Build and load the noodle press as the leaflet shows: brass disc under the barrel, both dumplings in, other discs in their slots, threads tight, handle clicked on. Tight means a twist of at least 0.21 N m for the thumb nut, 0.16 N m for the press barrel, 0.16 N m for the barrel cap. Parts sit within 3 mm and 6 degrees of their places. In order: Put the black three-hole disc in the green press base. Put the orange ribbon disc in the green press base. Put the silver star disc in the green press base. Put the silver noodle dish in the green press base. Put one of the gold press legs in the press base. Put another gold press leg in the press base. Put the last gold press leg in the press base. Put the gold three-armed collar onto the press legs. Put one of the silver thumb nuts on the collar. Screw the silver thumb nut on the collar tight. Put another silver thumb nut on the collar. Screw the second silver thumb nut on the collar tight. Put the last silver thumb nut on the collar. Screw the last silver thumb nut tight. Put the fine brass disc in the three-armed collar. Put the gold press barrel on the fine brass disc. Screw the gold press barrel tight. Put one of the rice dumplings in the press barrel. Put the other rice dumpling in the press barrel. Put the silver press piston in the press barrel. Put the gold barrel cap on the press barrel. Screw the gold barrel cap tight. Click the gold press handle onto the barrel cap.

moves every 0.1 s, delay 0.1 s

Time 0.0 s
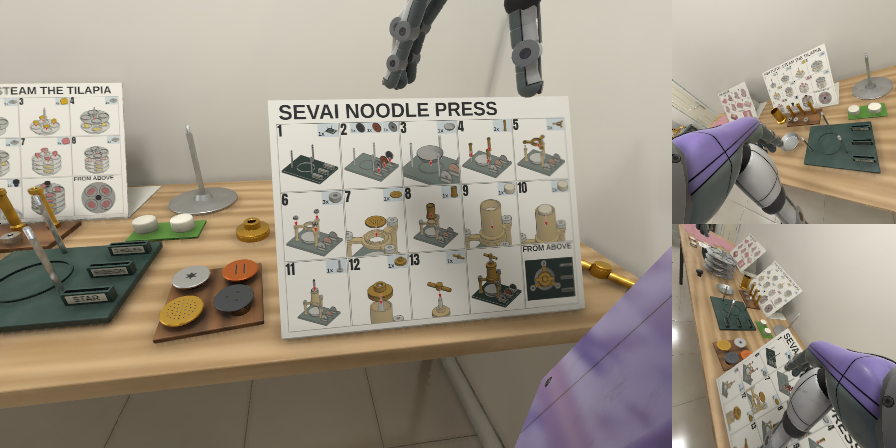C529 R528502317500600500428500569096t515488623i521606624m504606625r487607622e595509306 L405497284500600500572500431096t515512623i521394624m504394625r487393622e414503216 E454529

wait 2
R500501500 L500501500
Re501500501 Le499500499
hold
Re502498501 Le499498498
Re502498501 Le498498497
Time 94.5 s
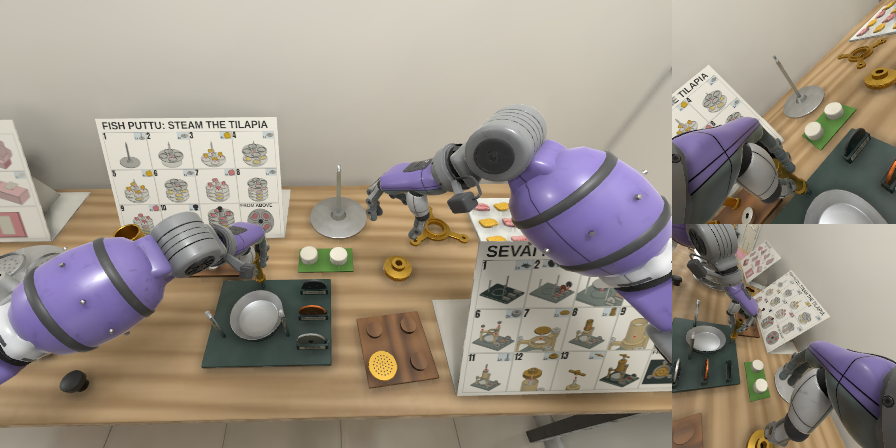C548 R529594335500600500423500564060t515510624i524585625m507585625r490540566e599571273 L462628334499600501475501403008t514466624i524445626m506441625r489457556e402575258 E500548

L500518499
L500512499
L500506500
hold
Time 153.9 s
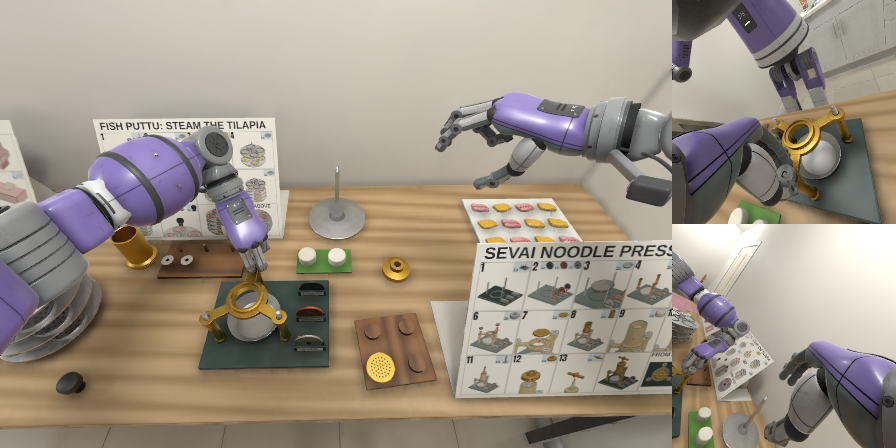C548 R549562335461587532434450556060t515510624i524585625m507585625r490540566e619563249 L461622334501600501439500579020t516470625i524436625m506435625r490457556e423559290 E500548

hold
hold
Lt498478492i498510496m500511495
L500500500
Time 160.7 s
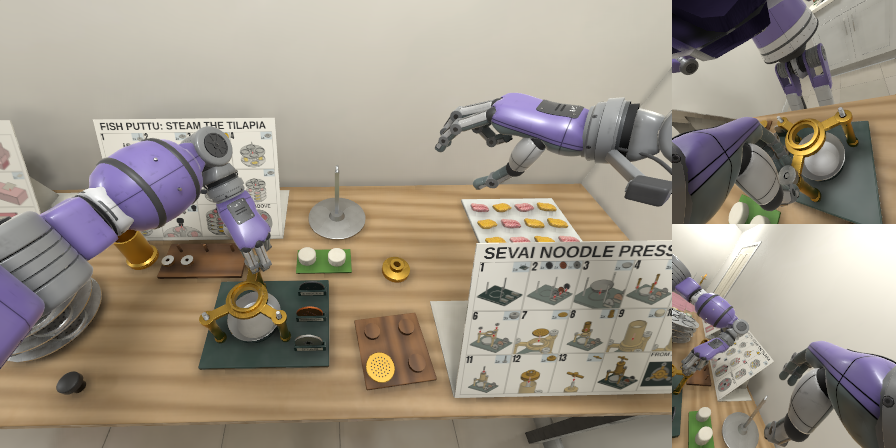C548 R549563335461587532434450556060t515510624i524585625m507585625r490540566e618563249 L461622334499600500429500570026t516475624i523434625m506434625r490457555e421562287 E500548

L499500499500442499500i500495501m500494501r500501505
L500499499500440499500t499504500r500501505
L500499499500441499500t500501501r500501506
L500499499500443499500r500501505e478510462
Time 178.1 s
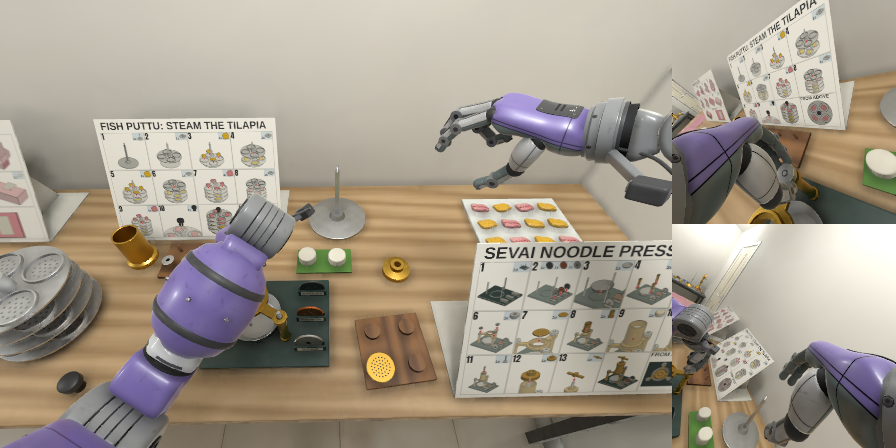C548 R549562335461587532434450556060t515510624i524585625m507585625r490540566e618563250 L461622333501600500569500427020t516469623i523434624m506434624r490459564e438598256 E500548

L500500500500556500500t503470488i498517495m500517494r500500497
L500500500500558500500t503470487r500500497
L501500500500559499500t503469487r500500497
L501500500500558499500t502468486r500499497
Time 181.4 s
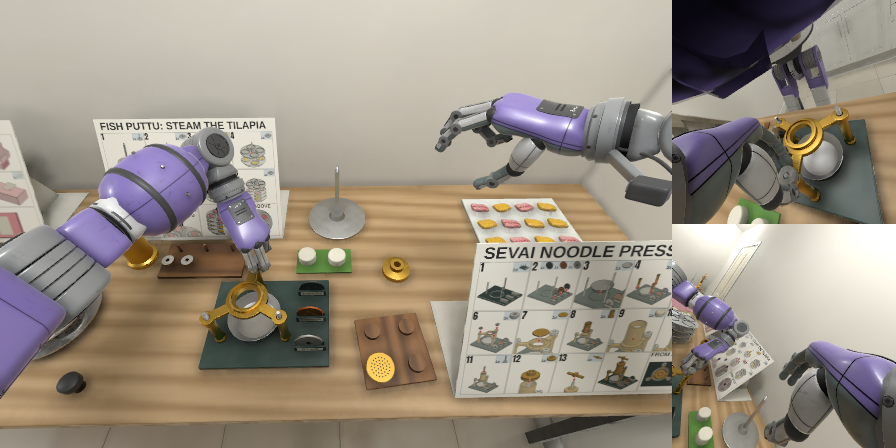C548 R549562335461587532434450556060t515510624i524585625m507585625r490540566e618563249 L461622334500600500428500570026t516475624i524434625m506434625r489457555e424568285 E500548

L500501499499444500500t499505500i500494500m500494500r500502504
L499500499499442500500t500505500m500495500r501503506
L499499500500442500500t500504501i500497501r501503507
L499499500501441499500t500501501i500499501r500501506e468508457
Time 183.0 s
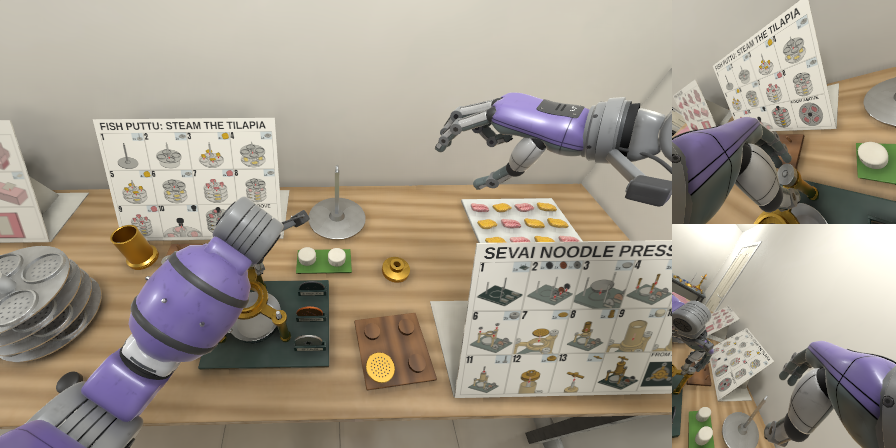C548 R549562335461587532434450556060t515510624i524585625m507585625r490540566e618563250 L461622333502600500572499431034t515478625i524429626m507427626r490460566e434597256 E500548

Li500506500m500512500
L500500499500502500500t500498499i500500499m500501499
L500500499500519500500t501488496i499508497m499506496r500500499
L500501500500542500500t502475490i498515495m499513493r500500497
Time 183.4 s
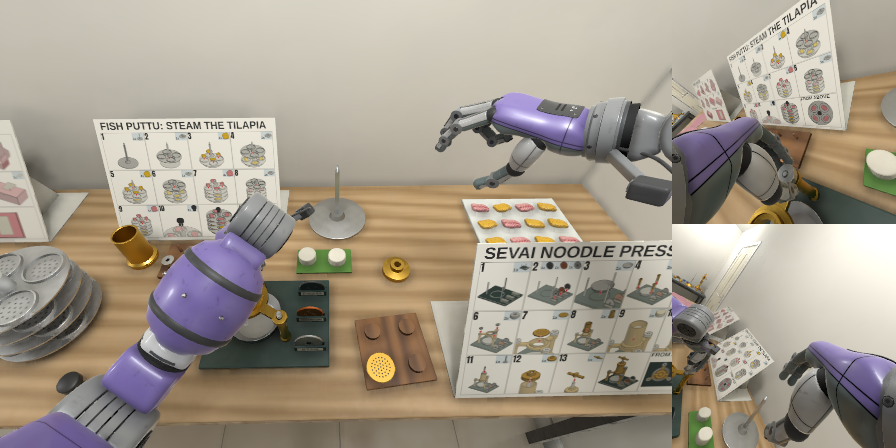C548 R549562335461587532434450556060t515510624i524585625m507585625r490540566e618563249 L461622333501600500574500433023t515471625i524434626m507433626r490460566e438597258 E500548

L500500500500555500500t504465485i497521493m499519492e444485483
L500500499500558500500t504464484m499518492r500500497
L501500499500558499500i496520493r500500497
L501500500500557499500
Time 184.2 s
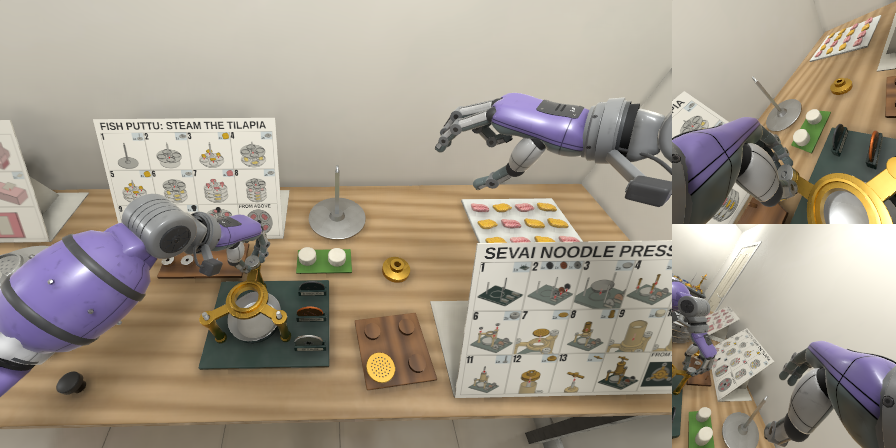C548 R549562335461587532434450556060t515510624i524585625m507585625r490540566e618563249 L461622333500600499440499420018t517469624i524436626m505436625r490459558e404580254 E500548

L501499500500538499500t501465483r500499498
L502500500500538499500
L502500499500538500500t498465483m501515493r500499499
L502500499500539500500
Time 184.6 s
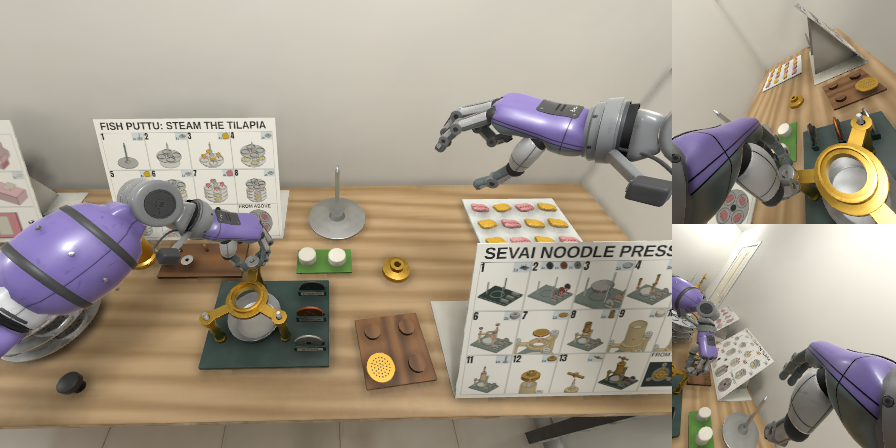C548 R549562335461587532434450556060t515510624i524585625m507585625r490540566e619563249 L461622334500600500408500461017t520469624i523436626m504438625r490458556e403574261 E500548

L502500498500540500500t495465484i498521492r500499500
L502500498499539500500
L502500498499532500500t492465484i497520492m501513494
L500500499500499500500t490466484m501512494
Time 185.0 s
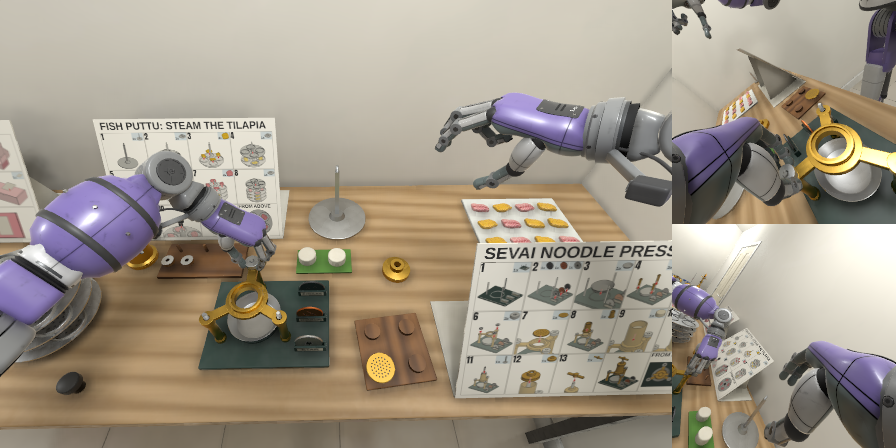C548 R549562335462587532434450556060t515510624i524585625m507585625r490540566e618563249 L461622334500600499401501514016t523469624i525439625m505438624r490457556e410572272 E500548

Li496515494m500513494
hold
Lt492467484m500516493
L501500503
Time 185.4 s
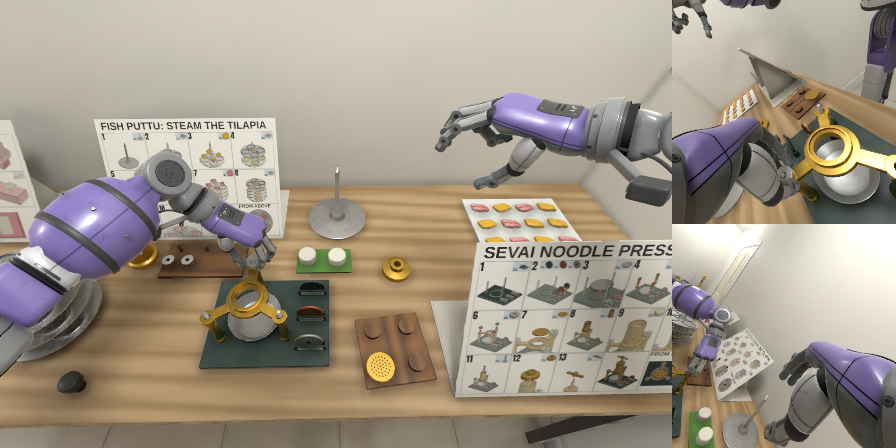C548 R549562335461587532434450556060t515510624i524585625m507585625r490540566e618563250 L461622333501600500400501507017t520469624i524439625m505436625r490457556e410572271 E500548

L500500501500500500500
Lt491466484
hold
hold
hold
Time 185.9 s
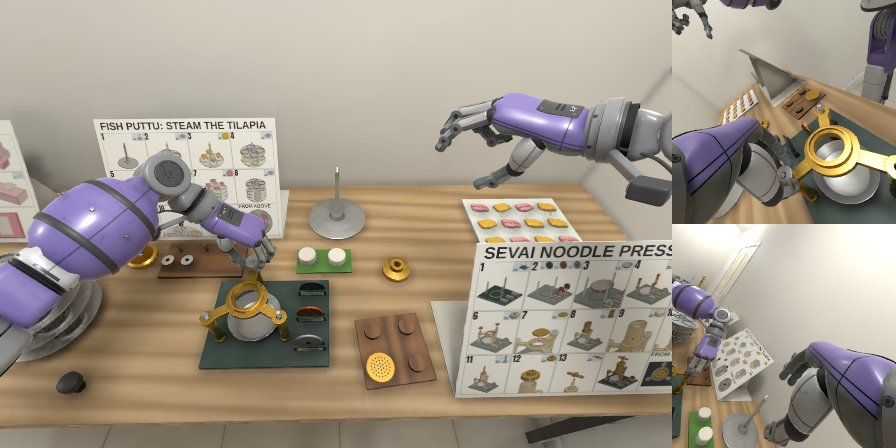C548 R549562335461587532434450556060t515510624i524585625m507585625r490540566e618563250 L461622333501600500400501507017t519469624i524439625m506436625r490457556e409572271 E500548

L500500500500500500500t490466484
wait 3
Lt496480493i499509497m500511496
Lt499496499i500502499m500502499
Lt500501500i500499500m500499500
Lt499501500i499498500m500498500
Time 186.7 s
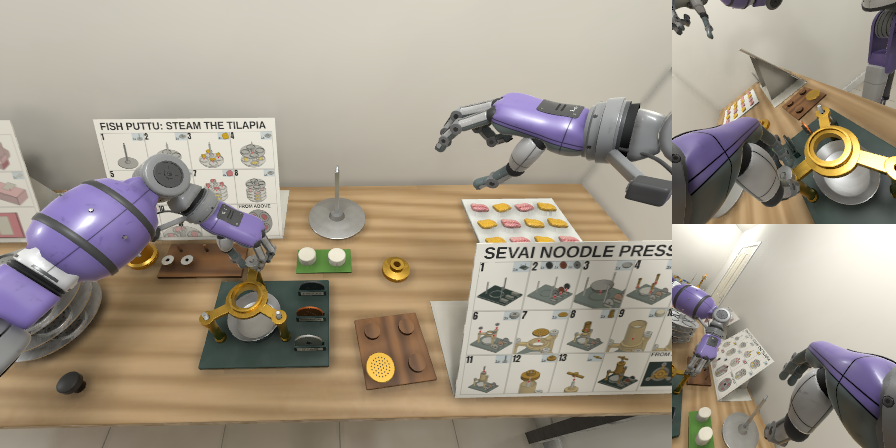C548 R549562335461587532434450556060t515510624i524585625m507585625r490540566e618563250 L461622333501600500400501507019t519470624i524438625m505435625r490457556e409572271 E500548

Lt499501500i499498500m500498500
Lt499502500i500498500m500498500
Lt499503500i500497500m500497500
Lt499503499i500498500m500499500
L500499501t498505500i500495500m500497500r500501502
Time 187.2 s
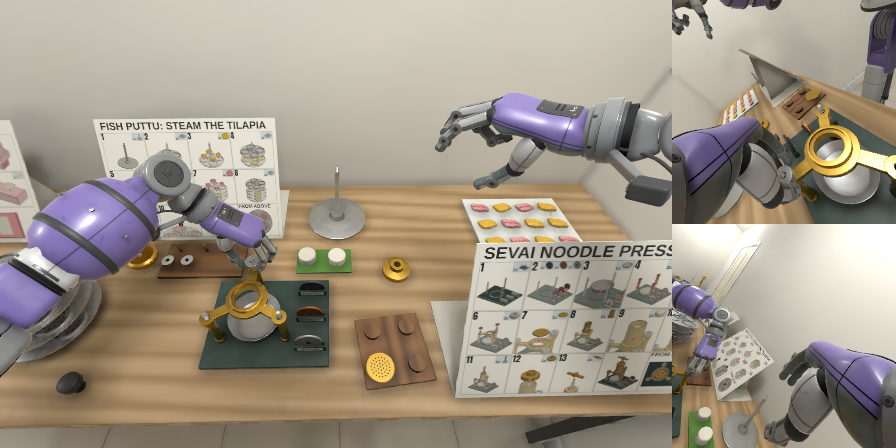C548 R549562335461587532434450556060t515510624i524585625m507585625r490540566e618563250 L461622333501600500400501507027t519474624i523434625m505430625r490457556e409572271 E500548

L501497502i500495500r500501505
L501491502501500501500t498503500m501498500r500501505
L500482501t498501500r500501505
L495477499500498500500i500499500r500501505
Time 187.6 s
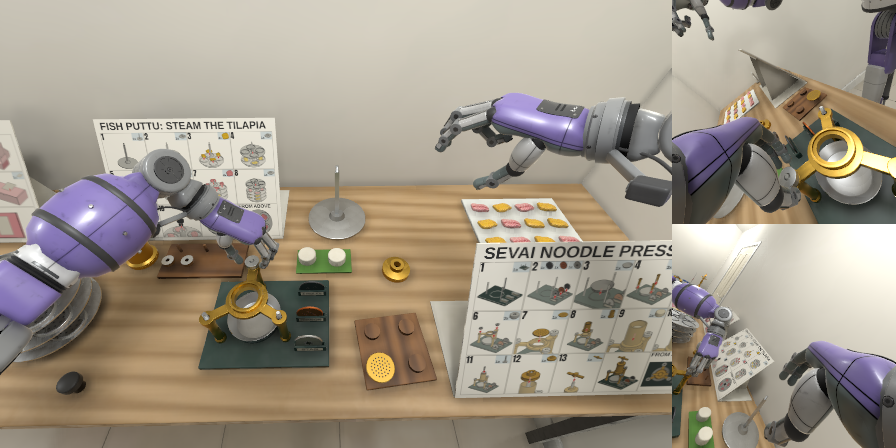C548 R549562335461587532434450556060t515510624i524585625m507585625r490540566e618563249 L461618334500600501400500507035t516478624i523429625m506428625r490458562e409571271 E500548

L487481496499492500500r500501504
L475489494500485500500t499501500i500499500m500499500
L462493490500478500500
L452494488500473500500i500499500m500499500
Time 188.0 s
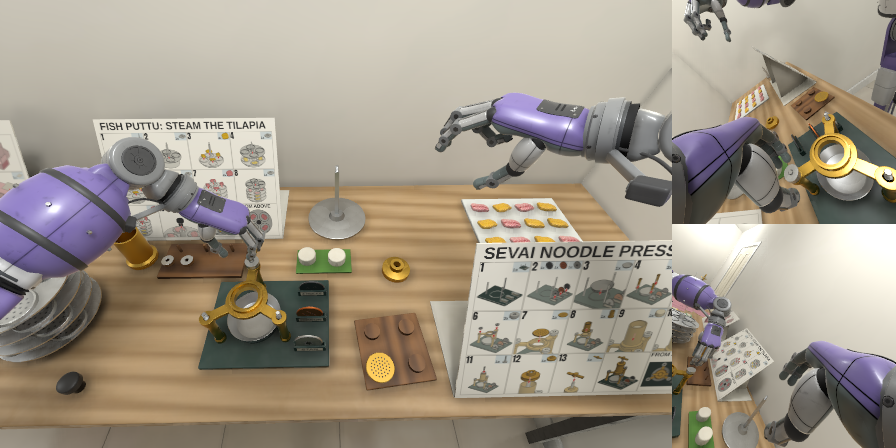C548 R549562335461587532434450556060t515510624i524585625m507585625r490540566e618563249 L454613332500600501400500492036t515479624i523428625m506428625r490459566e403569267 E500548

L449494487500471500500t500501500
L450495488500470499500t500501500i500499500m500499500
L454497491500470499500
L458500495500470500500t500502500i500499500m500499500e478472469
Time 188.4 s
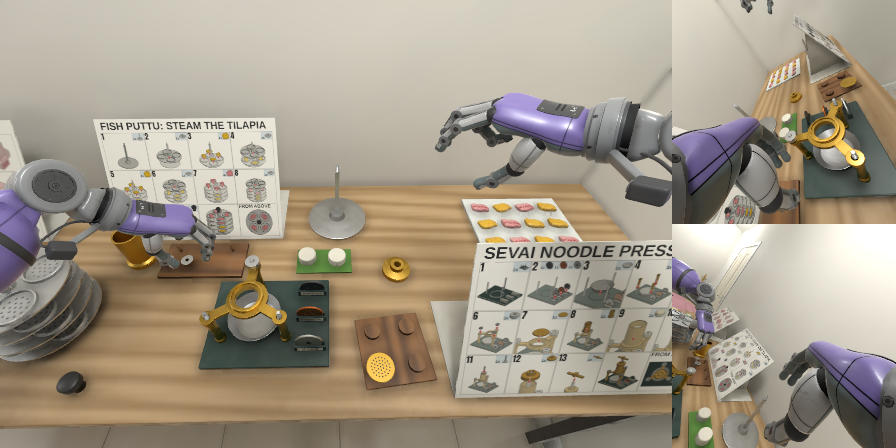C548 R549562335461586532434450556060t515510624i524585625m507585625r490540566e618563250 L433610327500600500413500452038t515479624i524427625m506427626r490459566e390562250 E500548

L464503500500471500500i500499500
L468507507500470500500i500499500m500499500
L473511516500471500500
L478517525500470501500
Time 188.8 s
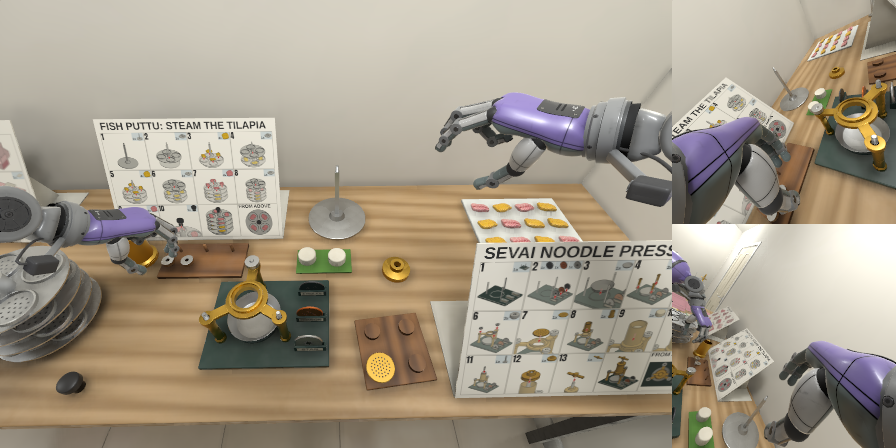C548 R549562335461587532434450556060t515510624i524585625m507585625r490540566e618563250 L418612328500600500441500419040t515481624i524426625m506426626r490459566e383553240 E500548

L488522533500471501500
L494526540500470500500
L499525540501473500500
L501523534500477501500i500499500m500499500
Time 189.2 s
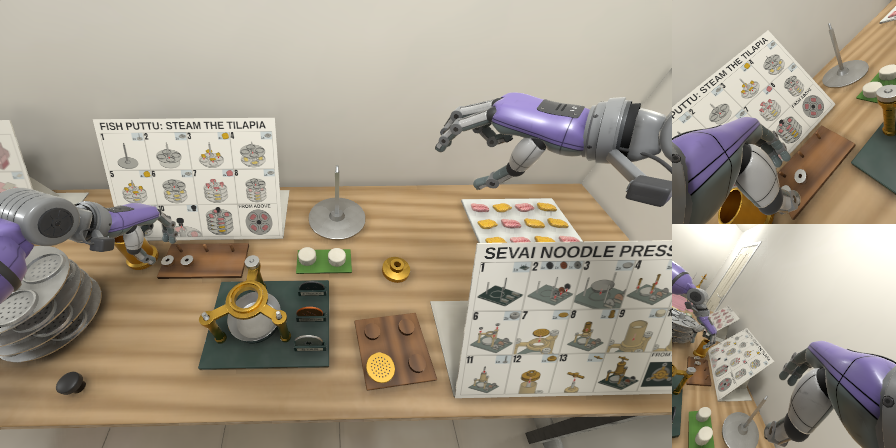C548 R549562335461587532434450556060t515510624i524585625m507585625r490540566e618563249 L413621342501600500479500402041t515481624i524425625m506425626r490459566e388562245 E500548

L501517526500483501500
L501511517501489501500
L501505508
L501502502500499501500
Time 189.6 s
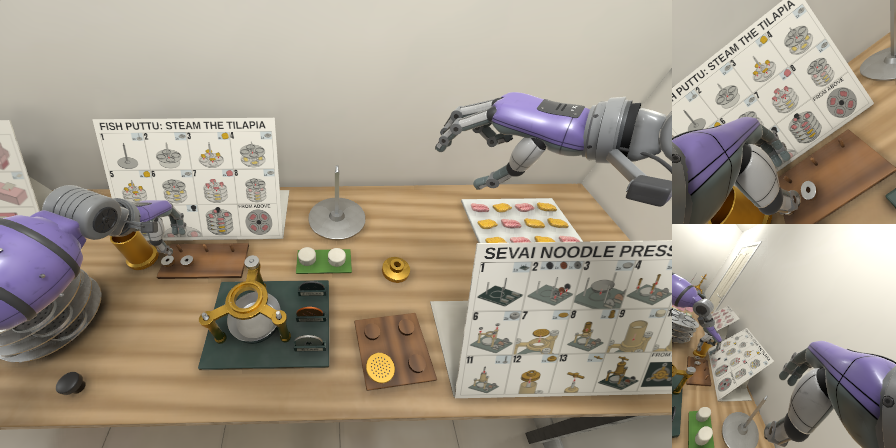C548 R549562335461587532434450556060t515510624i524585625m507585625r490540566e618563249 L413628351500600500501500400042t515481624i524425625m507424626r490459566e397572254 E500548

hold
hold
L500509500
L500518499
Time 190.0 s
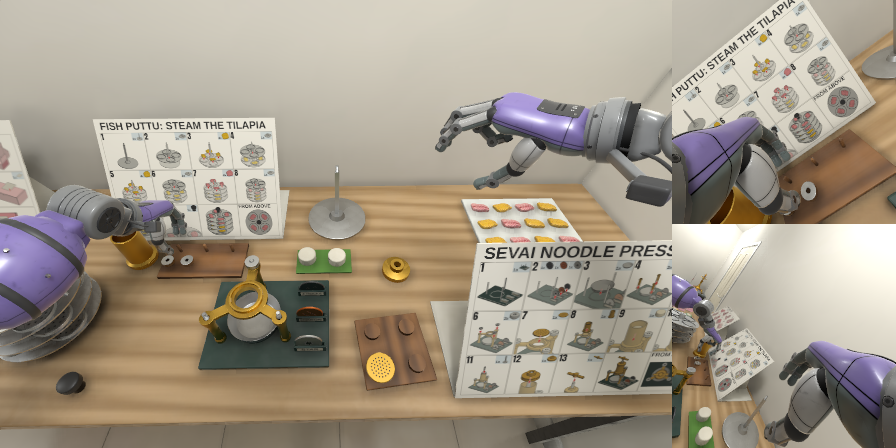C548 R549562335461587532434450556060t515510624i524585625m507585625r490540566e618563250 L413629351500600500501500400042t515481624i524425625m507424626r490459566e398572254 E500548

L500528498
L500530499
L500530499
L500524500
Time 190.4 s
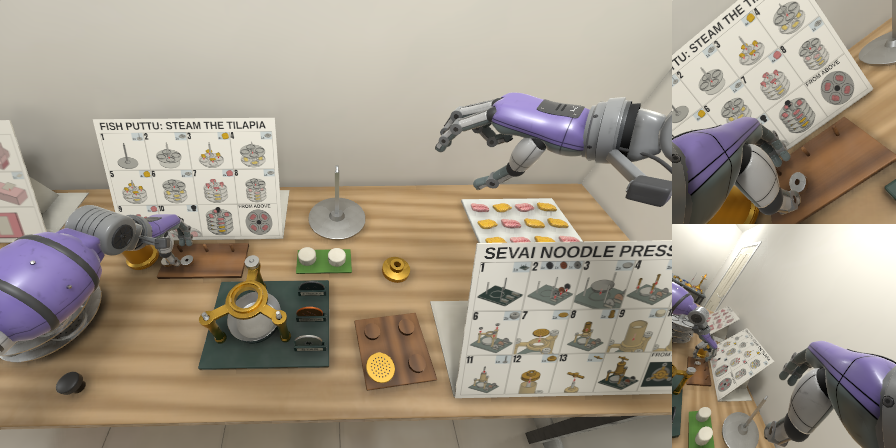C548 R549562335461587532434450556060t515510624i524585625m507585625r490540566e618563249 L413639351500600500501500400042t515481624i524425625m507424626r490459566e400575254 E500548

L500520500
L500516500
L500509500
hold
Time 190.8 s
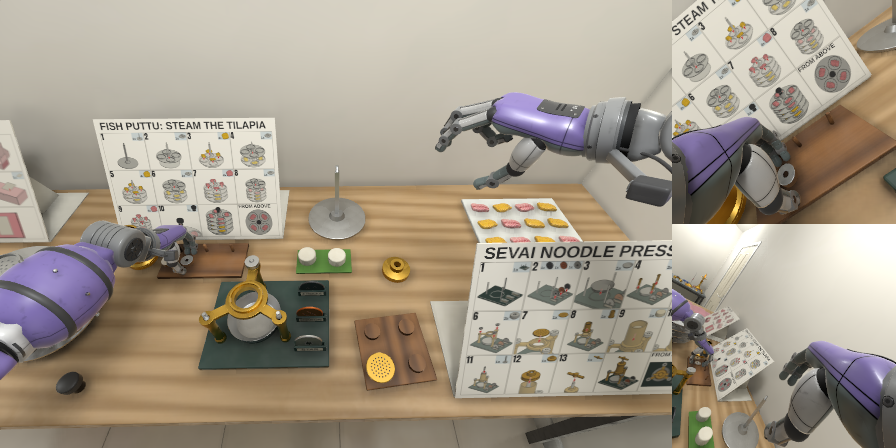C548 R549562335461587532434450556060t515510624i524585625m507585625r490540566e618563250 L413647351500600500501500400042t515481624i524425625m506425625r490459566e404578255 E500548

L500502499
hold
Lt500498500i500502500m500503500
Lt500496500i500505500m500505500
hold
Lt500495500i500505500m500505500
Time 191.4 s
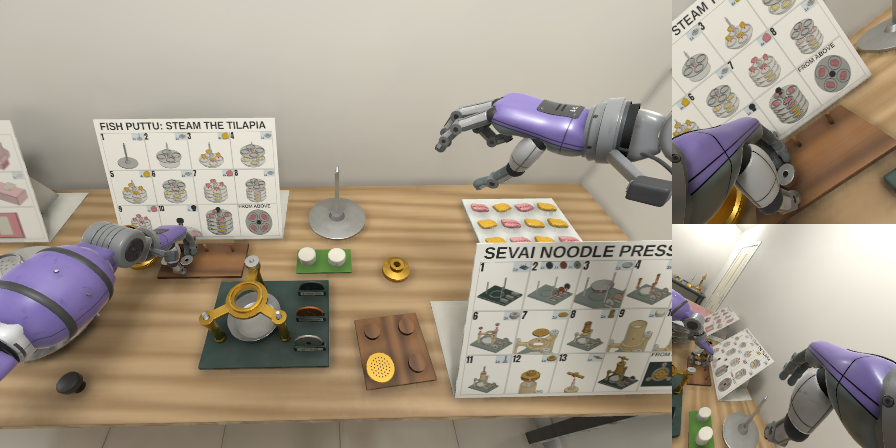C548 R549562335461587532434450556060t515510624i524585625m507585625r490540566e618563250 L413647351500600500501500400038t515481624i524428625m506428625r490459566e404579255 E500548

Li500505500m500505500
Lt500495500i500505500m500505500
Li500505500m500505500
Lt500495500i500505500m500505500
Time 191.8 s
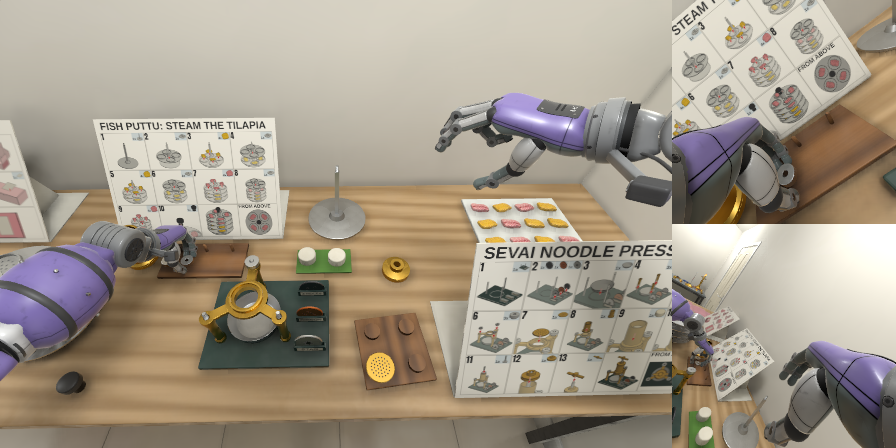C548 R549562335461587532434450556060t515510624i524585625m507585625r490540566e618563250 L413647351500600500501500400030t515478624i524433625m506434625r490459566e404578255 E500548

Lt500494500i500505500m500505500
Lt500494500i500506500m500505500
Lt500493500i500506500m500505500
Lt501494499i500502499m500502499
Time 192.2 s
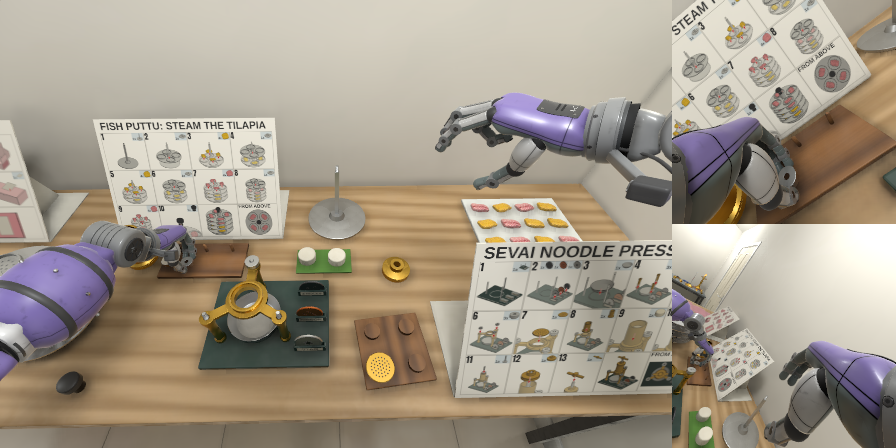C548 R549562335461587532434450556060t515510624i524585625m507585625r490540566e618563250 L413647351500600500501500400023t515477625i524439626m506440626r490459566e404578256 E500548

Lt501488497i499503498m500503498r500500498
Lt502482495i499505497m499505496r500500497
L500501500i499506498r500500497
L500492500t501483496i499508498m500506498r500500497
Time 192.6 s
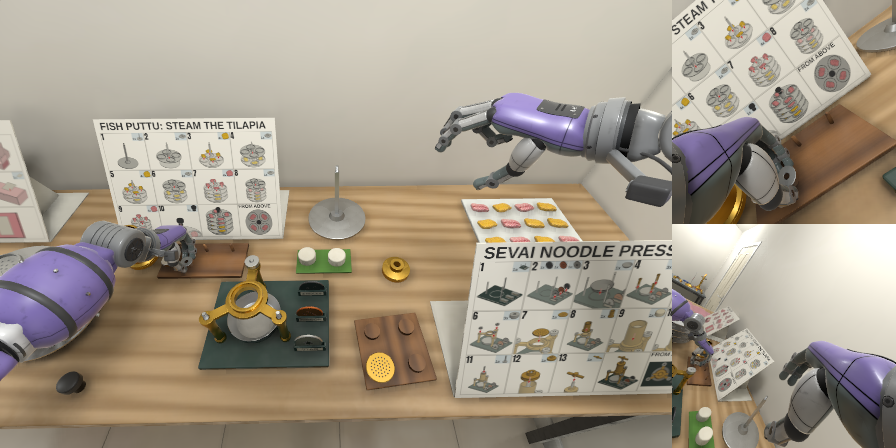C548 R549562335461587532434450556060t515510624i524585625m507585625r490540566e618563250 L413647351500600500501500400021t515475624i524438625m506440625r490459563e404578256 E500548

L501481499r500500497
L504469494500498500500
L509464485500495500500i498509497m499508497r500499497
L516460477500491500500
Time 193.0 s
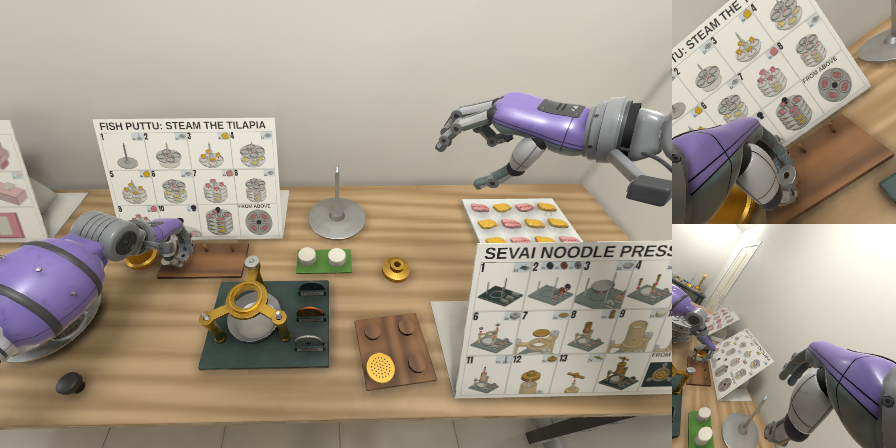C548 R549562335461587532434450556060t515510624i524585625m507585625r490540566e618563249 L415635348500600500504500400020t515474624i524438626m506440625r490459559e399575251 E500548

L521461471500489500500
L524460467500487500500r500499498
L524462465499487500500
L526467462499486499500e493495489
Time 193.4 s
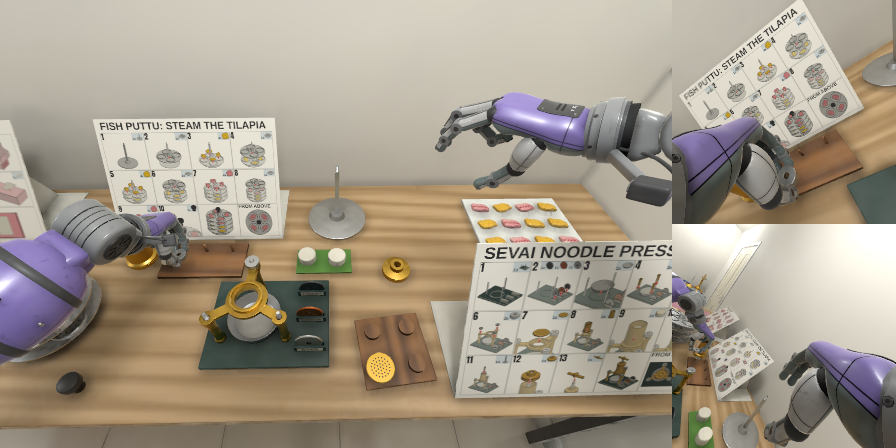C548 R549562335461587532434450556060t515510624i524585625m507585625r490540566e618563249 L424619335499600501522501402020t515474624i524438625m506440625r490458557e394573244 E500548

L527476460499486499500
L530487456499487500500
L531498456499488500500
L529506460499489500500
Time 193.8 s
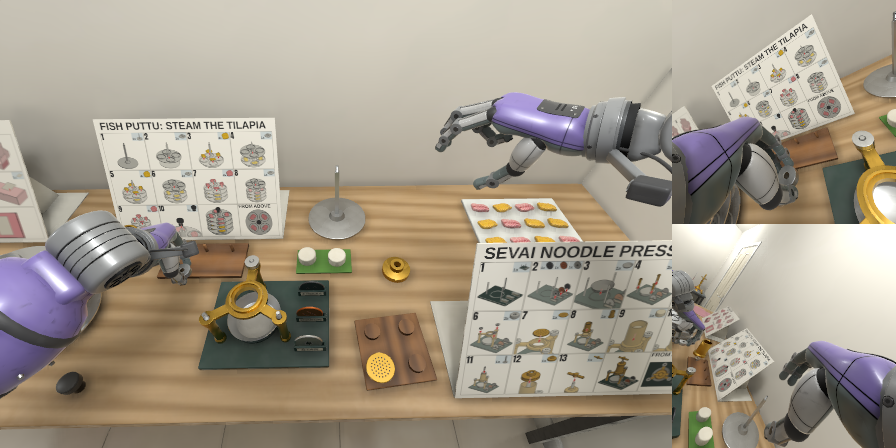C548 R549562335461587532434450556060t515510624i524585625m507585625r490540566e618563249 L435612320500600501538501407020t515474624i524438625m506440625r490457556e394574240 E500548

L525510465499490500500
L520510472499492500500
L514507481499495500500
L507503491
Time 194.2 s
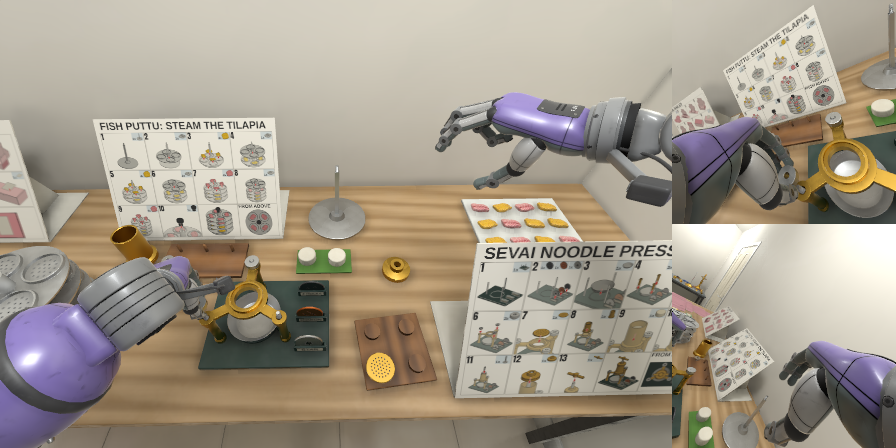C548 R549562335461587532434450556060t515510624i524585625m507585625r490540566e618563250 L444616306500600501549501413020t515474624i524438625m506440625r490457556e399581236 E500548

L503502496499499500500
hold
hold
hold
L499502501
